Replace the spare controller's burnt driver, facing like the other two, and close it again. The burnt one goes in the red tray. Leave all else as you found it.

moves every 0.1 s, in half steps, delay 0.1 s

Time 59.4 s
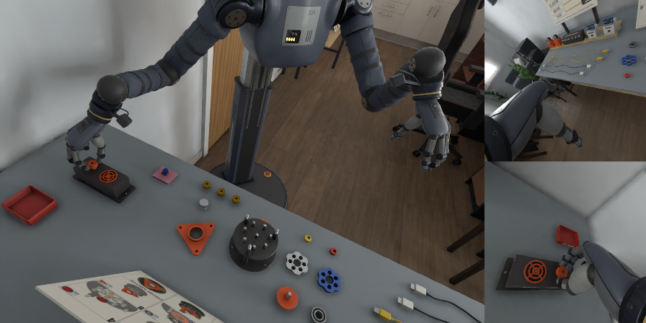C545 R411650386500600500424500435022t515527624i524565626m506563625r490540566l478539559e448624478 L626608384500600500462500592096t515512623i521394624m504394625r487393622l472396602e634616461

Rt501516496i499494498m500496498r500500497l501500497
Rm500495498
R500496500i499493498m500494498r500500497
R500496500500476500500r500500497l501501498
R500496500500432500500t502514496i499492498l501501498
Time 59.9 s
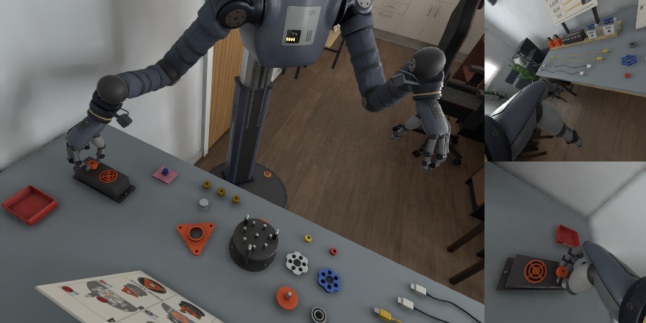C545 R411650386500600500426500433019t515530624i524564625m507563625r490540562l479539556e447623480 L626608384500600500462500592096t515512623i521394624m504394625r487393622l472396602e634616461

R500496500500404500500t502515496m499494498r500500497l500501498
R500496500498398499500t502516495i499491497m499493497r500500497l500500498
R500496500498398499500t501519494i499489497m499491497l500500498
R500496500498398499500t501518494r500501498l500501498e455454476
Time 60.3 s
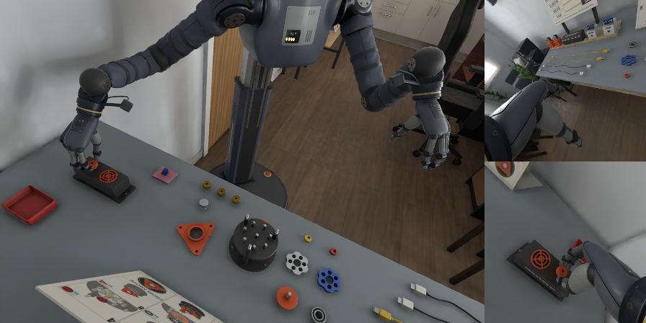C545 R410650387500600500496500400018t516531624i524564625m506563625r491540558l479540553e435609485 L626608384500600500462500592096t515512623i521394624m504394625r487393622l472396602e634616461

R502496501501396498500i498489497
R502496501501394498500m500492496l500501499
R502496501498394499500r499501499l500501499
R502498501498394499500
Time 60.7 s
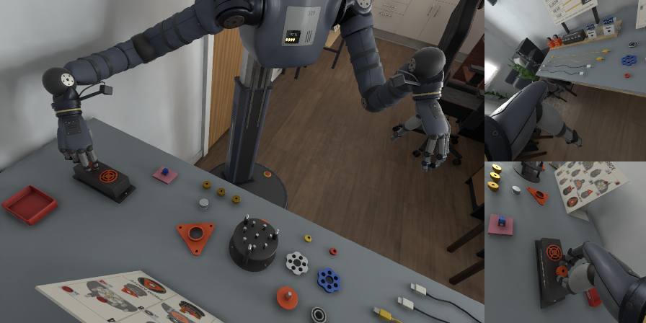C545 R411649386500600500561500421017t515531624i524564626m505562625r491541557l479541552e427601471 L626608384500600500462500592096t515512623i521394624m504394625r487393622l472396602e634616461

R502500501500392500500
R502500501500392500500r500502499
R500496500500410500500
R499492502502452501500
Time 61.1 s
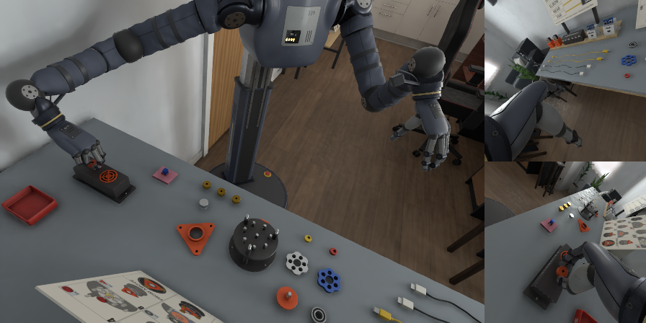C545 R411649386501600500600499496017t515530624i523564625m505562624r490543556l478542551e424591450 L626609384500600500462500592096t515512623i521394624m504394625r487393622l472396602e634616461

R501492503
hold
hold
hold
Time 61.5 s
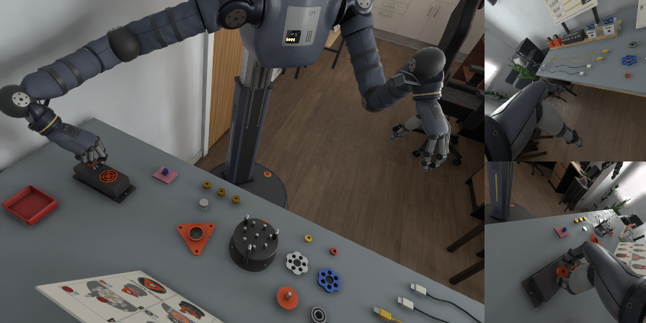C545 R411648386500600500600500502017t515530624i523564625m505562624r490543556l478542551e424589448 L626608384500600500462500592096t515512623i521394624m504394625r487393622l472396602e634616461

R500500500500500500500
R501494498500502500500t502515495i499492497m501495498 L500500500
R503476492500508500500t502513496i499493498m501496499
R506468481500522500500t501511497i499494498
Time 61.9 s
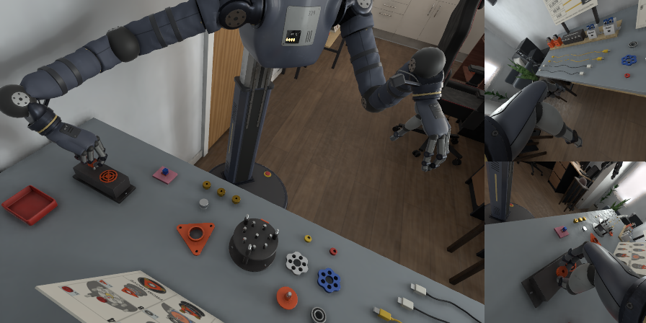C545 R411646386500600501600500499018t515530624i524564625m506563625r490543556l478542551e424589448 L626608384500600500462500592096t515512623i521394624m504394625r487393622l472396602e634616461

R514476460500544500500t501510498m500496499
R519488443500560500500t501509498i499494499e504514512
R521494438498566499500t501509498i499495499m500497499e505518516
R521498438498568499500t501509498
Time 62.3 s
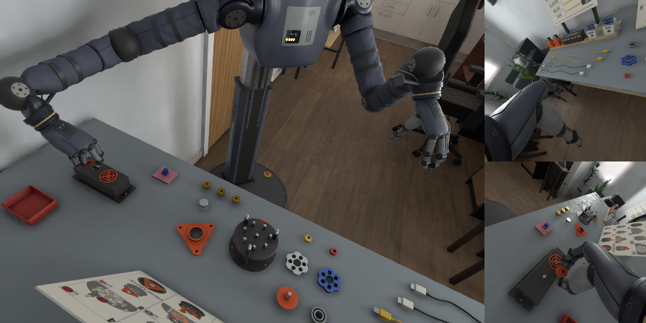C545 R414643376500600501594500466019t515530624i524564626m507563625r490543556l478542551e424592451 L626608384500600500462500592096t515512623i521394624m504394625r487393622l472396602e634616461

R521500438498568499500t501508498
R521502438497568501500
R521508438499568502500
R518520447500568500500
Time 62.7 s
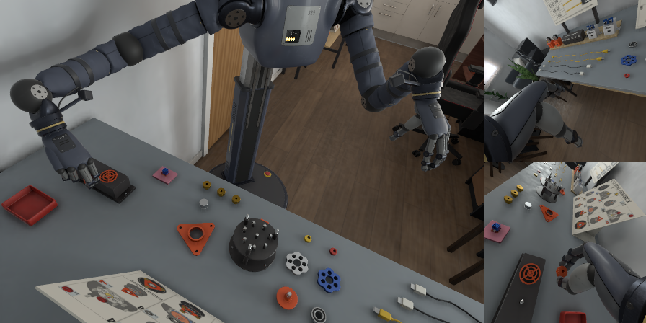C545 R419643363500600500565500424019t515530624i524564626m507563625r490543556l478542551e426596453 L626608384500600500462500592096t515512623i521394624m504394625r487393622l472396602e634616461

R512540466498566499500
R505556485497564501500e509526530
R501560496497562501500
R502554501497550501500
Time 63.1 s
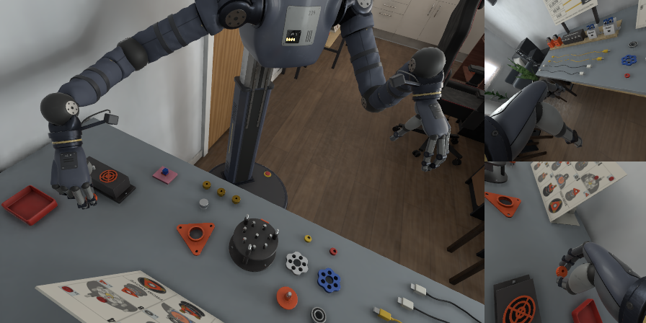C545 R421652356501600500521500402019t515530624i524564626m507563625r490543556l478542551e428601458 L626609384500600500462500592096t515512623i521394624m504394625r487393622l472396602e634616461

R501546503499526502500
R502538501499508502500
R500530500
R500520500t501507498i499496498
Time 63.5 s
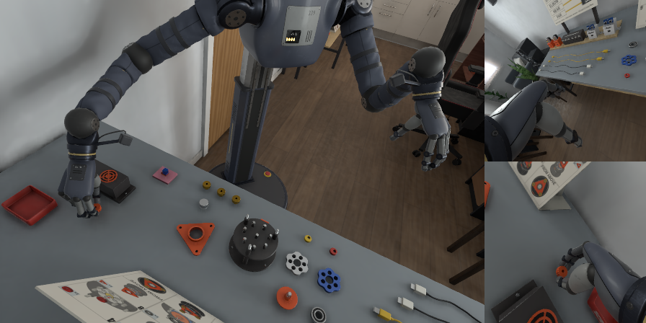C545 R421662356500600500503500400019t515530624i524564626m507563625r490543556l478542551e430605459 L626608384500600500462500592096t515512623i521394624m504394625r487393622l472396602e634616461

R499510502
Rr500500501
Ri500496499
hold
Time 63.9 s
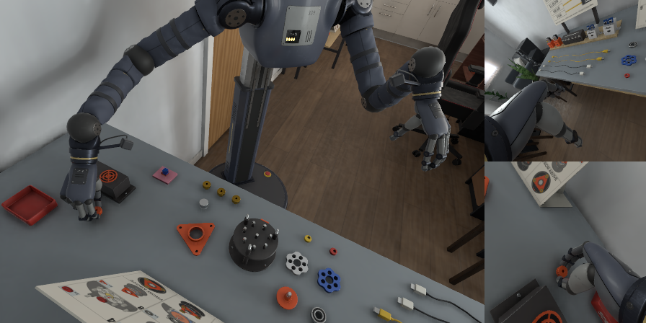C545 R421663356500600499503499400019t515530624i523564625m507563625r490543556l478542551e431606458 L626608384500600500462500592096t515512623i521394624m504394625r487393622l472396602e634616461

R500502500t500504499i500497500m500499500
Rt500501500i499500500r500500499
Rt500499500i499501500m500501500
Rt500497500i499503500m500503500
R500494500t500496500i500504500m500504500
R500474500m500504500
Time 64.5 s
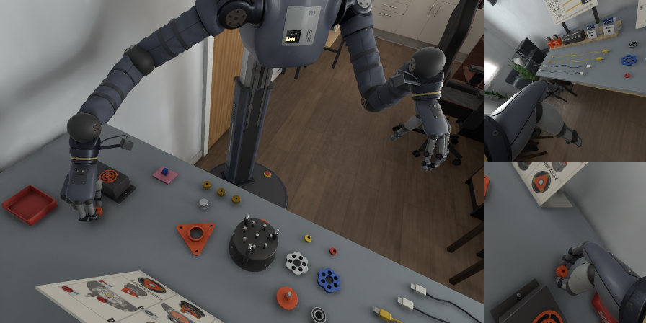C545 R421662356500600500503500400026t515526624i523568625m507566625r490543556l478542551e431606459 L626609384500600500462500592096t515512623i521394624m504394625r487393622l472396602e634616461

R500450500500506500500m500504500r500498502l500499501
R500430506500518500500t500498500r500497504l501498505
R498430525500530500500t500499500r500498506l500499504
R492452561501538498500l500499503
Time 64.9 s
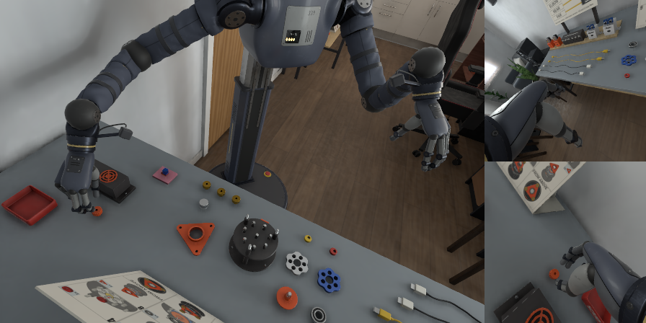C545 R421650359500600499490499400030t515524624i523569625m507569625r490540560l479540554e428603463 L626609384500600500462500592096t515512623i521394624m504394625r487393622l472396602e634616461

R486478590501540498500r500500503l500500502
R482492595500538500500r500500502
R484498583502534501500r500500502l500500502
R491502564502528501500r500500502
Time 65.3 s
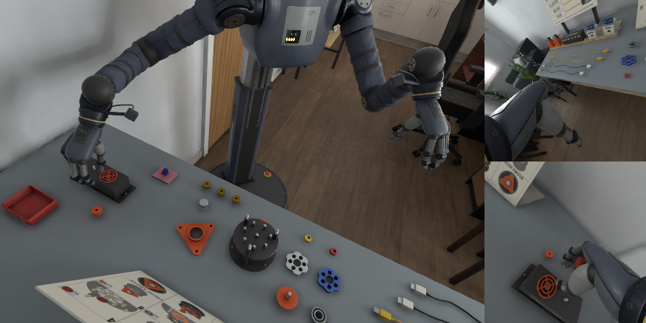C545 R417647378500600499462499407030t515524624i523569625m507570625r490540563l478540557e433608480 L626608384500600500462500592096t515512623i521394624m504394625r487393622l472396602e634616461

R494502542502518501500r500500502l500500502
R497502520502508501500r500500502
R498502506
R499502502
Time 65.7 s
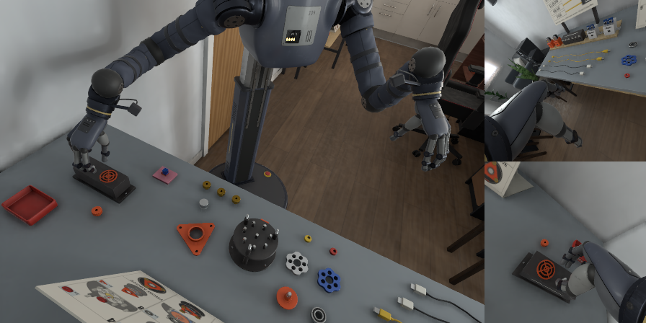C545 R416647383500600499454499411030t515524624i523569625m507570625r490540566l478540558e435609485 L626608384500600500462500592096t515512623i521394624m504394625r487393622l472396602e634616461

Rl501499501
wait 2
R503500499
R503500497
hold
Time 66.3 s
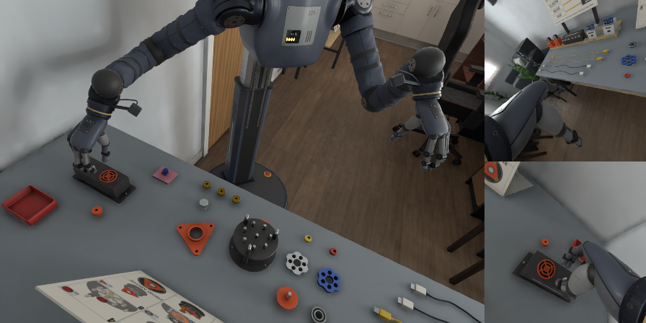C545 R417647383500600500455500411030t515524624i523569625m507570625r490540566l479539559e435610485 L626608384500600500462500592096t515512623i521394624m504394625r487393622l472396602e634616461

hold
Ri500501500
Rt500497501i500504501m499498499
Rt500488502i498515502m499486490
Rt500475501i496527501m499476472
Rt500469498i494530498m500477461
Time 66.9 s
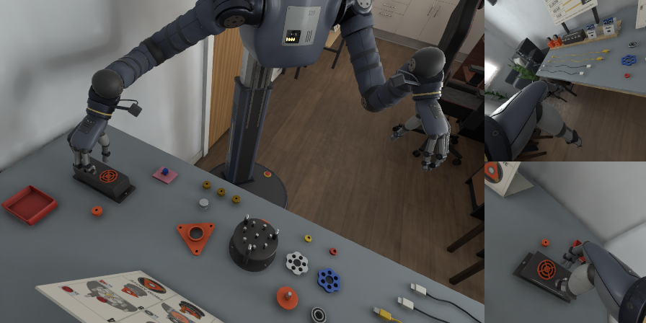C545 R417647383500600500455500411042t515513626i522584628m505555614r490540566l479539559e435610485 L626608384500600500462500592096t515512623i521394624m504394625r487393622l472396602e634616461

Rt500475497i494522496m501488464
Ri495510497m501496479
Rm500499491
Rm500500495
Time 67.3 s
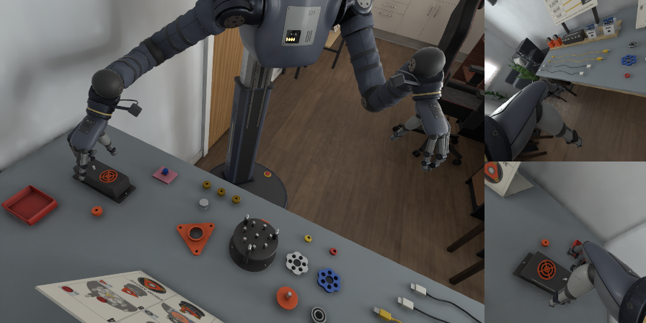C545 R417647383500600500455500411071t515488623i515605624m506543578r490540566l479539559e435610485 L626608384500600500462500592096t515512623i521394624m504394625r487393622l472396602e634616461

Rt500502501i500498501m500501496
R500510500t500510501i500490501
R500524500t500511501i500489501
R499532502t500513501i500488501
